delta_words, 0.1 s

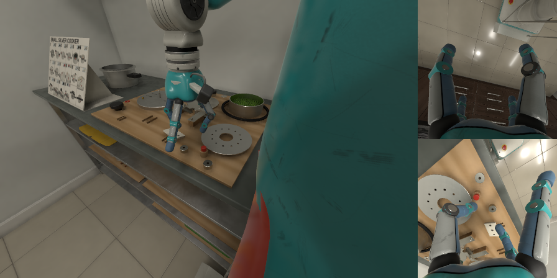R -46 182 284, 0 100 0, -96 0 29, 48, tips 0 -32 123, 94 0 111, 0 30 122, -96 0 109. L -342 121 -232, 0 100 0, 87 0 50, 126, tips 0 73 123, 73 0 123, 0 -73 123, -73 0 123. Base. Head -60 38. Camera 290, 0 62 79, 100 0 0

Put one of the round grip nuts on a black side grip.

R left 1 down 1 close 2t500503501i503500498m500498501r499500500 L right 0 B500500500 E501500
